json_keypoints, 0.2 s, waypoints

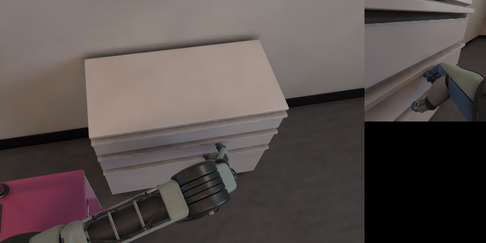R 866 310 487, -36 60 -71, 87 50 -1, 59, tips 12 4 105, 19 77 105, 3 75 106, -10 75 103, -23 77 91. Camera 573 -255 1706, 14 51 -85, 98 -20 5
{"arm": {"points": [908.8, 238.1, 572.6, 831.5, 290.6, 487.6, 900.3, 330.3, 486.6], "thumb": [12.3, 3.9, 104.5], "index": [19.0, 77.2, 105.3], "middle": [3.1, 74.6, 105.6], "ring": [-10.0, 75.4, 102.5], "little": [-22.6, 76.6, 90.9]}}

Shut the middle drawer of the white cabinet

{"arm": {"points": [908.4, 245.8, 573.8, 830.5, 297.9, 488.5, 900.7, 338.8, 488.1], "thumb": [12.2, 4.0, 104.5], "index": [21.0, 80.2, 104.3], "middle": [3.1, 74.8, 105.6], "ring": [-10.0, 75.5, 102.5], "little": [-22.7, 76.7, 90.9]}}
